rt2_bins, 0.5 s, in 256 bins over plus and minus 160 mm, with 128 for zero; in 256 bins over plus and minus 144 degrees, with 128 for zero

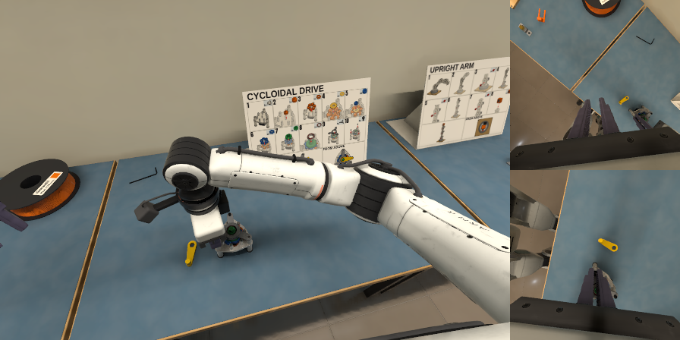R 371 50 95, 0 0 -100, 98 22 0, 7. L 329 310 305, 0 0 -100, 82 -58 0, 21. Base. Head -9 48. Camera 147 -12 577, 66 -10 -74, -15 -99 0

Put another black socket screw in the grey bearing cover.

0 127 128 132 128 128 128 245 128 128 128 128 128 128 213 128 128 128 128 128
